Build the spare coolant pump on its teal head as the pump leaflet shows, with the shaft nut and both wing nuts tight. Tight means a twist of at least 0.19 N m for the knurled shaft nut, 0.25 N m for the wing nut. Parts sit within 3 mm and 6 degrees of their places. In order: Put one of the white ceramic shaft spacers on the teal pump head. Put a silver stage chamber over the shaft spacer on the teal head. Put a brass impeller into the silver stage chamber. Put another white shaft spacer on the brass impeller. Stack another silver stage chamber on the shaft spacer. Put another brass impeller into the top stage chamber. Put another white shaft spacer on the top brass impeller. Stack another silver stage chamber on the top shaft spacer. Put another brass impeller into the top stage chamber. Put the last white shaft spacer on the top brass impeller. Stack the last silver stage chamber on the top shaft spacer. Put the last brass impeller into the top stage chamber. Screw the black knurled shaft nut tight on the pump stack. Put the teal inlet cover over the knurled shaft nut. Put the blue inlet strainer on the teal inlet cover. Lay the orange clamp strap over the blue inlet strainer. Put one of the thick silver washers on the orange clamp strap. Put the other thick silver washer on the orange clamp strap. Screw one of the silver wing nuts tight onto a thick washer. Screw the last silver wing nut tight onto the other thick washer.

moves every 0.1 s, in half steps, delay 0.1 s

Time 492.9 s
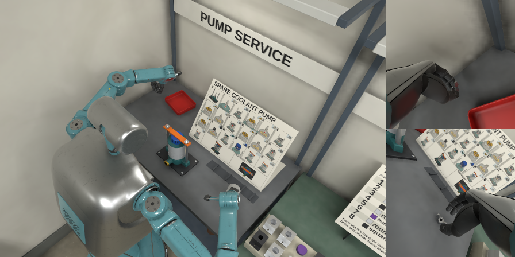C550 R547798399500600500546500589036t515522624i524573625m506572625e523746306 L457795572500600501575500434009t516466624i524441625m506443625e415737518

L518450406e480462500
L520452405497502500500e489462497
L520452405e498450490
L521454403e512440481
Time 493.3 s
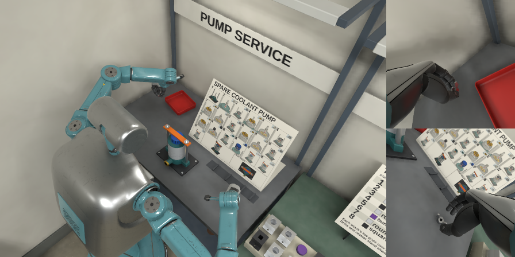C550 R547798399500600500546500589036t515522624i524573625m506572625e523747306 L461785552501600501575500433009t516466624i524441625m506443625e410728518

Re501496501 L520454402e518432473
L520454402e521430467
L520456402499500501500e526438464
L521456403e528436457
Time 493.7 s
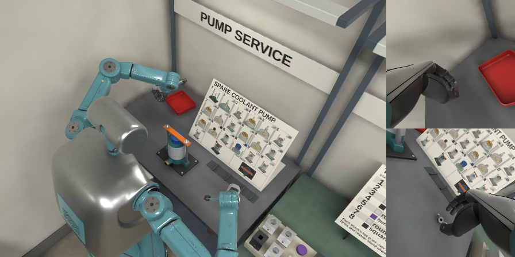C550 R547798399500600500546500589036t515522624i524573625m506572625e523747306 L465775532501600501575500433009t516466624i524441625m506443625e412714514

L520454402e529434450
L520456402e529440447
L521456401e530444443
L522458402e529450442
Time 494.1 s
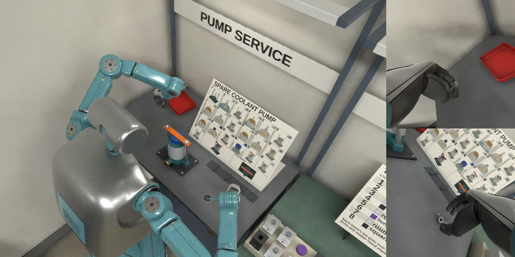C550 R547798399500600500546500589036t515522624i524573625m506572625e523747306 L469766511500600501575500433009t516466624i524441625m506443625e418701504

L521458401e529460444
L521460401e529470447
L520462402e527474449
L520468408
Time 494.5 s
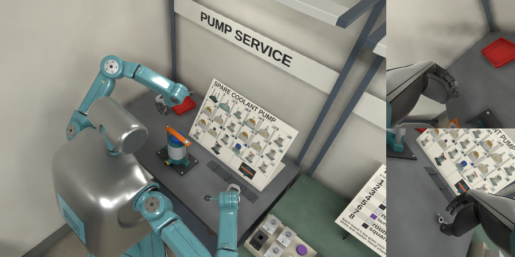C550 R547798399500600500546500589036t515522624i524573625m506572625e523747306 L473757491500600501575500433009t516466624i524441625m506443625e424692492

L517474416
L513488438e518484456
L508498460499502499500e511482460
L504502482e504488476
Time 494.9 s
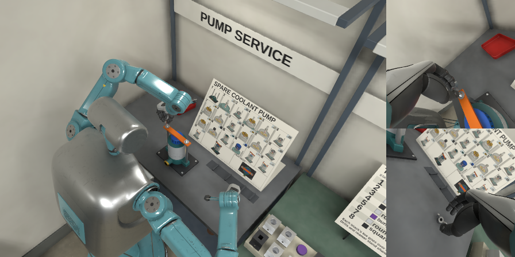C550 R547798399500600500546500589036t515522624i524573625m506572625e523747306 L476753475500600500575500433009t516466624i524441625m506443625e430688481

hold
hold
Lm500505498
hold
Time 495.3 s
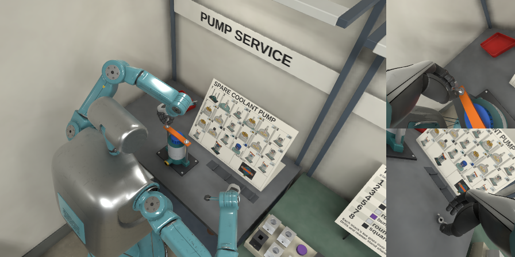C550 R547798399500600500545500589036t515522624i524573625m506572625e523747306 L476753474500600500574500433009t516466624i524441625m506443625e430687478

hold
L500506503501500501500
L500510503503500503500
L500514503
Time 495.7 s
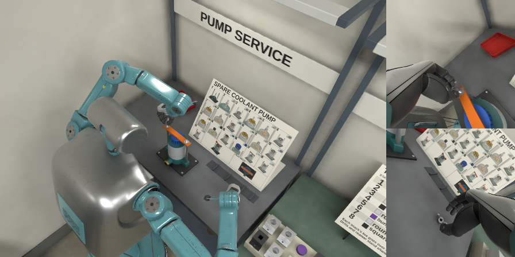C550 R547798399500600500546500589036t515522624i524573625m506572625e523747306 L476754474500600501574500433009t515466624i524441625m506443625e430687478

L500514500e507512510
Le506512511
hold
L500500500
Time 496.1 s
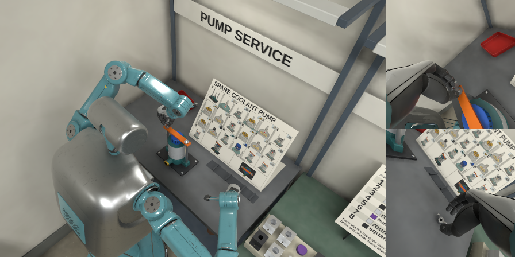C550 R547798399500600500546500589036t515522624i524573625m506572625e523747306 L476756474499600501574501433009t515466624i524441625m506443625e432689480

hold
hold
L501500501499500501500
L501500501
L501504501500500503500
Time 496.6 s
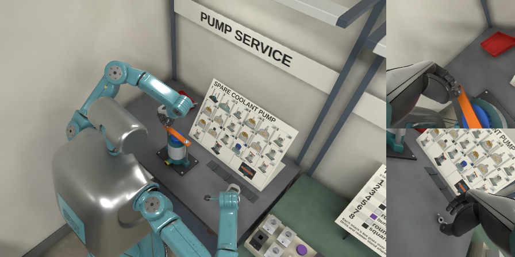C550 R547798399500600500546500589036t515522624i524573625m506572625e523747306 L476756474499600501574501433009t515466624i524441625m506443625e432689480

L500508500
L500508500
L499508501
hold
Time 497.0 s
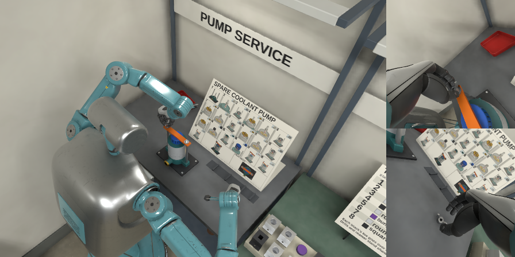C550 R547798399500600500546500589036t515522624i524573625m506572625e523747306 L476758474498600501574502433009t515466624i524441625m506443625e433690480

hold
hold
L500498500499540499500
L500498500497580500500
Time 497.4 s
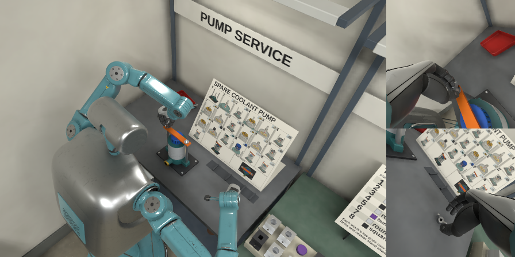C550 R547798399500600500546500589036t515522624i524573625m506572625e523747306 L476758474498600501572502431009t516466624i524441625m506443625e433690480

L500498500497598500500
L500500500499600501500e448488536
L500500500497600500500
L500498500497594500500
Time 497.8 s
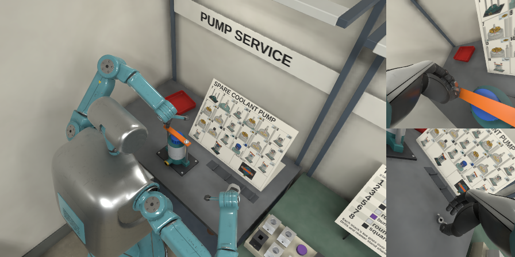C550 R547798399500600500545500589036t515522624i524573625m506572625e523747306 L476758474498600501509501400009t516466624i523441625m506443625e424688486

L501498501499560499500t499487496
L500498500500522500500
hold
hold
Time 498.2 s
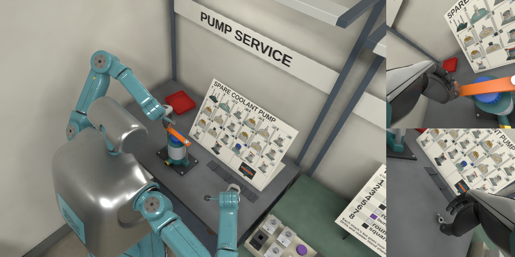C550 R547798399500600500546500589036t515522624i524573625m506572625e523747306 L476758474498600501473500404009t516466624i523441625m506443625e416689494

hold
Lt500494498i500504499m500502499
Lt500499500i500501500m500501500
Lt500501500i500499500m500499500
L501500499t500501500i499498500m500498500
Lt500502500i500498500m500497500
Lt500503500i500497500m500497500
Lt500508500i500492500m500489500
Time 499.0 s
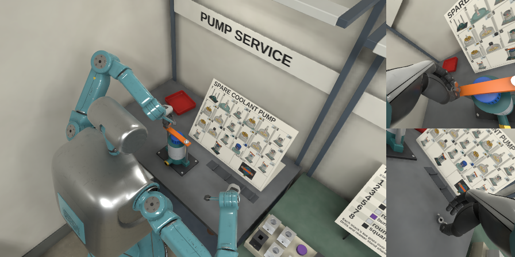C550 R547798399500600500546500589036t515522624i524573625m506572625e523747306 L476758474498600501474500403014t516468625i523439626m506440625e416689494

Lt499512500i500487500m500484500
Lt499512500i500488500m500486500
Li500492500
Lm500498500
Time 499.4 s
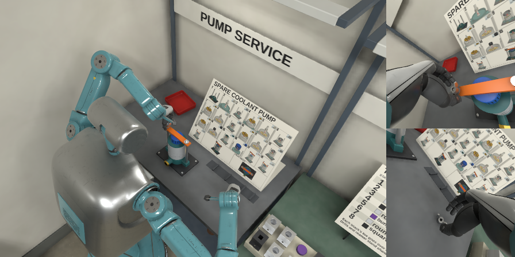C550 R547798399500600500546500589036t515522624i524573625m506572625e523747306 L476758474498600501474500403038t515479625i524427626m506425626e416689494

hold
hold
hold
L499496507
L498492520499500496500
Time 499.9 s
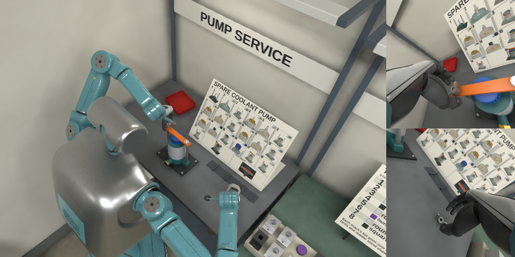C550 R547798399500600500546500589036t515522624i524573625m506572625e523747306 L476758474498600501474500404045t515483625i524423626m506423626e416689494

L495490526499498496500e473498513
L486496523500496497500e475496509
L485500521500494500500
L488500524500494500500
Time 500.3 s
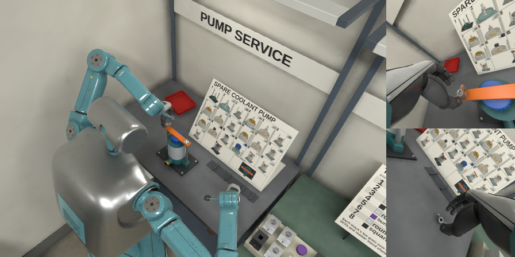C550 R547798399500600500545500589036t515522624i524573625m506572625e523747306 L474757479500600500476500403045t515483625i524423626m506423626e412688496

L495500528500494500500
L502500527500494500500
L510500524500494500500t499496499
L516500521501494501500t499495499
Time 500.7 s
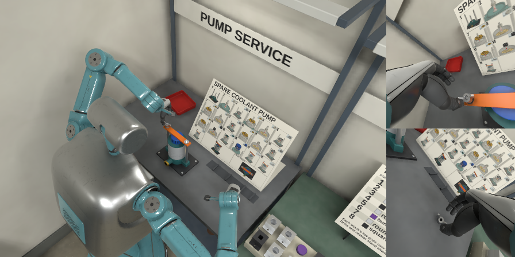C550 R547798399500600500546500589036t515522624i524573625m506572625e523747306 L474757484500600499480499402049t515487625i524423626m506423626e409690498

L521500515501492501500t500493499
L526500508501492499500
L527502498501494499500t503493500
L525500491500494500500
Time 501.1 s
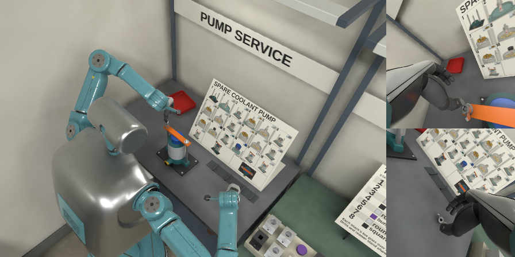C550 R547798399500600500546500589036t515522624i524573625m506572625e523747306 L478757486500600500485500401045t512484624i524423626m506423626e413690498

L521500484500492500500t505496500
L517502477500492500500
L509502473500494500500t505502501
L500502472500494500500t504505501
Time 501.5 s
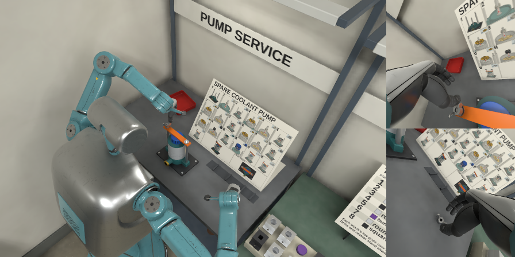C550 R547798399500600500546500589036t515522624i524573625m506572625e523747306 L482757483499600500490500401038t515476623i524423626m506423626e418690495

L492500473500494500500t503507501
L485500475500494500500t501508501
L478502482500494500500t499508501e494486489
L474502489500494500500t497508501e489488495
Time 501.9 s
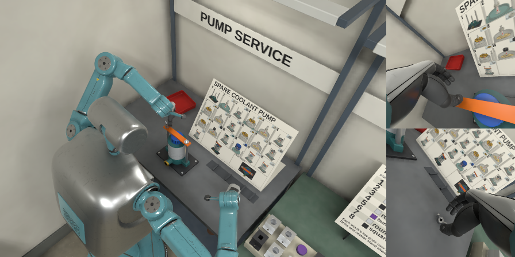C550 R547798399500600500546500589036t515522624i524573625m506572625e523747306 L480757478500600500494500400041t520480624i524423626m506423626e420689492

L470500496500492500500t496506500
L472500503500494500500t495505500
L475500512500494500500
L479500519500494500500t495501500
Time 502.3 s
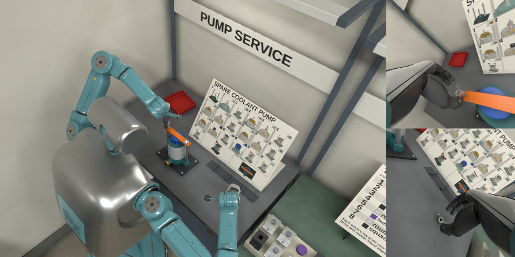C550 R547798399500600500545500589036t515522624i524573625m506572625e523747306 L474757478500600500499500400049t518487625i524423626m506423626e417687492

L485500524500494500500t495498499
L492500526500494500500t495497499
L499500527500494500500t496495499
L506500525500494500500t498494499
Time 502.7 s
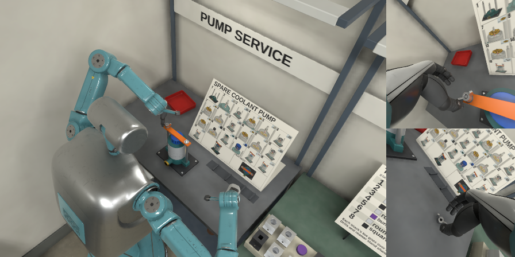C550 R547798399500600500546500589036t515522624i524573625m506572625e523747306 L472757483500600500504500400051t514489624i524423626m506423626e414688494

L515500522500494500500t499492500
L521500515500494500500t501492500
L526500508500494500500t503492500
L525502500500492500500t505493500
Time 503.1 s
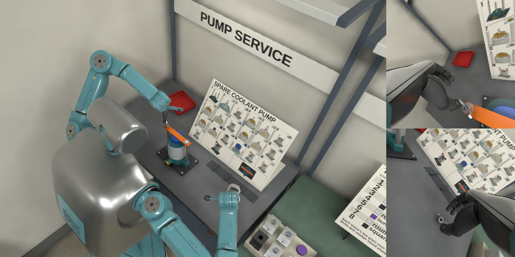C550 R547798399500600500546500589036t515522624i524573625m506572625e523747306 L475757486500600500508500400046t510485624i524423626m506423626e415689495

L524502493500492500500t506495500
L522500485500494500500t506497500
L517500480501494499500t506500500
L511502474500494500500t506503501
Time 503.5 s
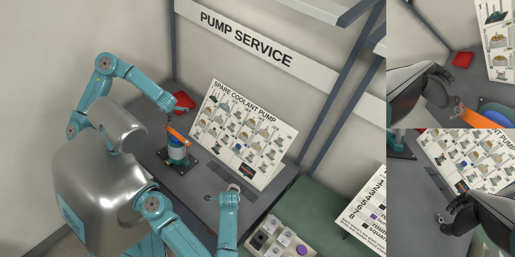C550 R547798399500600500546500589036t515522624i524573625m506572625e523747306 L479757485500600500513500401038t514477624i524423626m506423626e420690493

L502502472500494500500t504505501
L495502470500494500500t502507501
L487502473500494500500t500508501e503488483
L480500478500494500500t498508501
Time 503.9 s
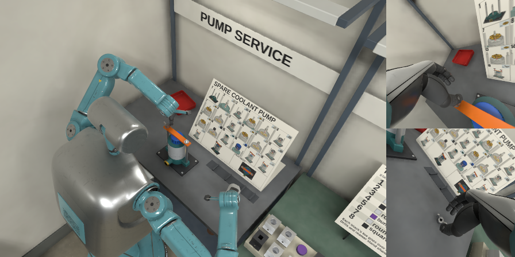C550 R547798399500600500546500589036t515522624i524573625m506572625e523747306 L479757480500600500517500402040t519478624i524423626m506423626e423689490

L474500486500492500500t497507500
L473500493500492500500t496506500
L473500502500494500500t495504500
L473500508499494501500
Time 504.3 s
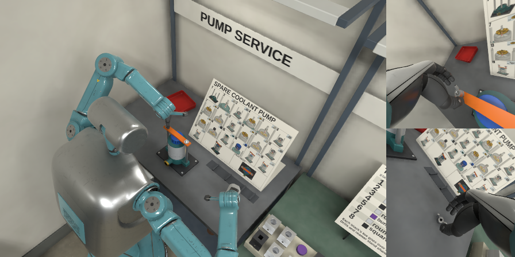C550 R547798399500600500545500589036t515522624i524573625m506572625e523747306 L474757477500600500523500403047t519486625i524423626m506423626e421687488

L476500516499494501500t495500500
L482500522501494501500t495498499
L489500526501494501500t495497499
L498500526500494500500t496495499
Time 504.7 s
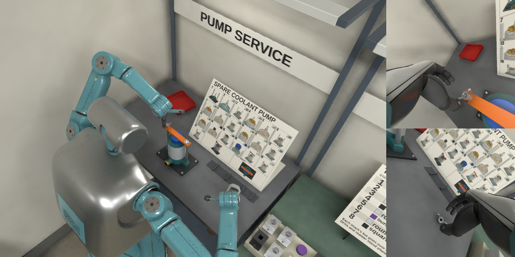C550 R547798399500600500546500589036t515522624i524573625m506572625e523747306 L470757481500600500527500404051t515489624i524423626m506423626e418687491

L505500524500494500500t498493500
L512500522500494500500t500492500
L519500518500494500500t502492500
L524500512501494499500t503492500
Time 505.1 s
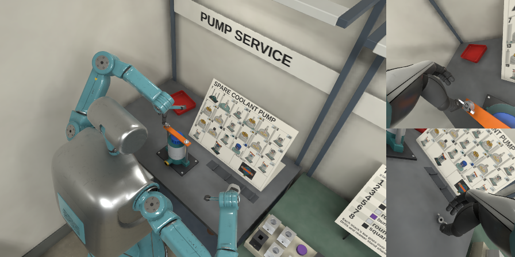C550 R547798399500600500546500589036t515522624i524573625m506572625e523747306 L471757485500600500531500405048t510486624i524423626m506423626e417688493

L526502505501494499500t505493500
L525502497500494500500t506495500
L524500487500492500500t507497500
L521500478500492500500t507501500
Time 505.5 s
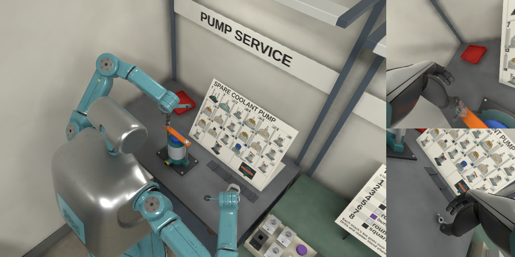C550 R547798399500600500546500589036t515522624i524573625m506572625e523747306 L475757486499600500536500407039t512478624i524423626m506423626e421690491

L515502481t505504500
L508502489t503506501
L503502494t501507501
Lt500508501
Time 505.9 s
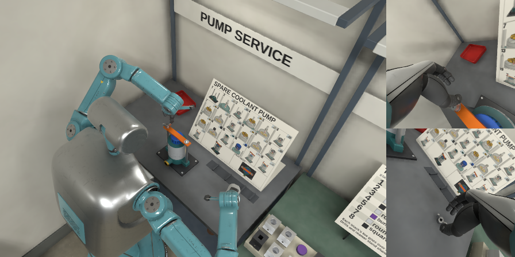C550 R547798399500600500545500589036t515522624i524573625m506572625e523747306 L478757483499600500538500408039t518478624i524423626m506423626e425690489

Lt499508501
hold
L500500494500498500500t498507500
L498500484500496500500t497506500
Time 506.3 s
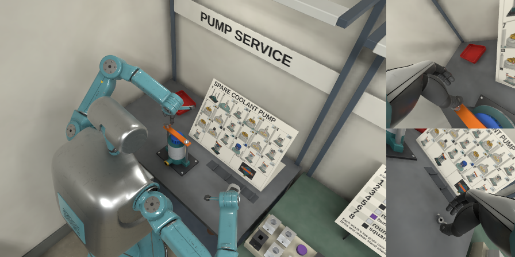C550 R547798399500600500545500589036t515522624i524573625m506572625e523747306 L478757483500600500538500408044t518482625i524423626m506423626e425690489

L497500477501494499500
L491500475500494500500t497504500
L484500476500494500500t497503500
L477500483500494500500t496502500
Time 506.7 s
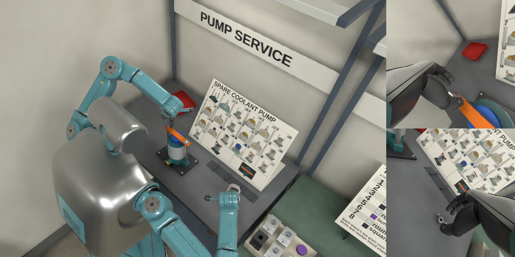C550 R547798399500600500546500589036t515522624i524573625m506572625e523747306 L477757478500600500542500409047t517486625i524423626m506423626e426689487

L474500489500494500500
L472500498500494500500t496499500
L473500505500494500500
L476500513500494500500t498495500e480492506
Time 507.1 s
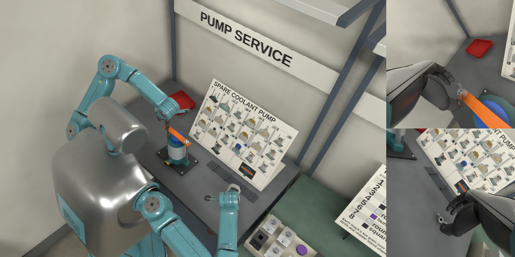C550 R547798399500600500546500589036t515522624i524573625m506572625e523747306 L471758476500600500546500411051t514490625i524423626m506423626e424688487

L480500512500494500500t500494500
L489500497t501494499
L504500482t502497500
L525500477t502499500
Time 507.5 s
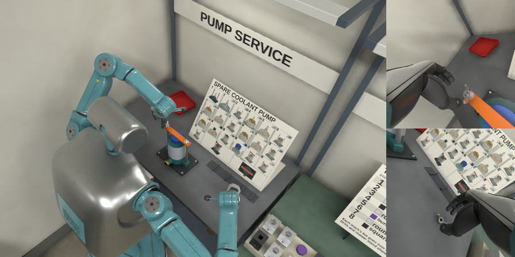C550 R547798399500600500545500589036t515522624i524573625m506572625e523747306 L468758477501600500549500413045t513483624i524423626m506423626e421687488

L539500485
L544500503
L536500515t501501500
L519500512500500500500
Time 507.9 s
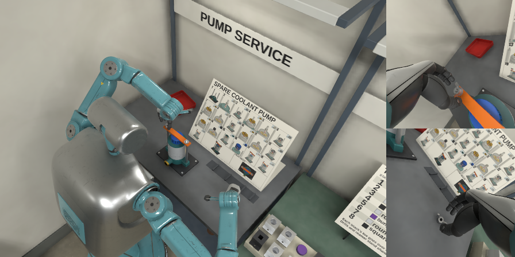C550 R547798399500600500546500589036t515522624i524573625m506572625e523747306 L476757476500600500549500413045t514483624i524423626m506423626e427688485

hold
hold
L500482500
L499468499
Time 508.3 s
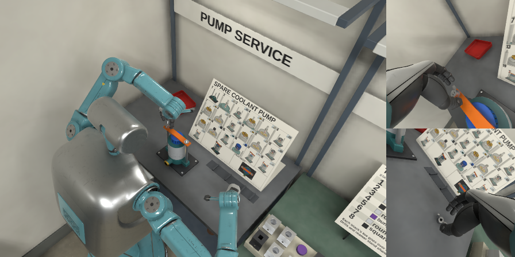C550 R547798399500600500545500589036t515522624i524573625m506572625e523747306 L477757476500600500549500413045t515484624i524423626m506423626e428689485

L496474490
L494492483500494500500
L497500486500460500500
L500500494500424500500
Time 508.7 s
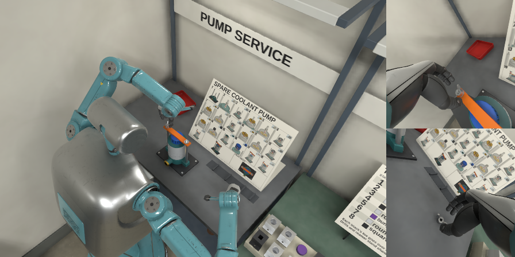C550 R547798399500600500546500589036t515522624i524573625m506572625e523747306 L476753474500600500553500415045t515484624i524423626m506423626e427687483

L500502500499408501500e531506471
L500506500499412501500e522484440
L500520500500444500500e516482443
L501534499501478499500e512494470
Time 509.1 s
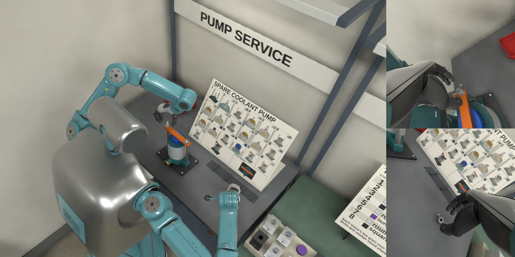C550 R547798399500600500546500589036t515522624i524573625m506572625e523747306 L476754474500600500593500462045t515484624i524423626m506423626e433687476

L499530501e507502493
L499512501
hold
hold
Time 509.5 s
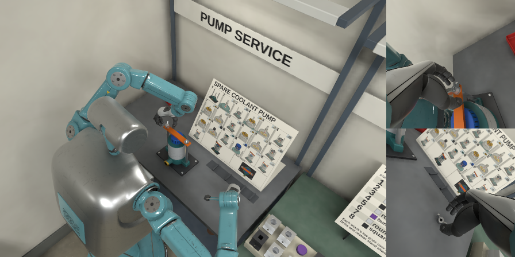C550 R547798399500600500546500589036t515522624i524573625m506572625e523747306 L476759474500600500594500466045t515484624i524423626m506423626e435687472

hold
Lt500497500i500503500m500503500
Lt500495500i500505500m500505500
Lt500495500i500505500m500505500
Lt500495500i500505500m500505500
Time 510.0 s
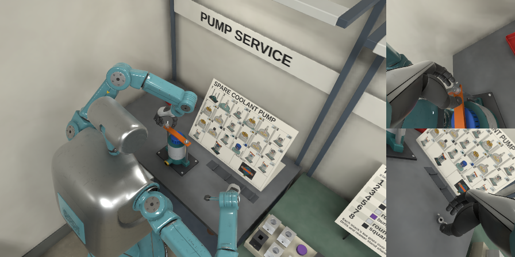C550 R547798399500600500546500589036t515522624i524573625m506572625e523747306 L476759474500600500594500466039t515480624i524427626m506427626e434687472

Lt500496500i500506500m500505500
Lt500496500i500506500m500505500
Lt500496500i500506500m500506500
Lt500495500i500506500m500506500
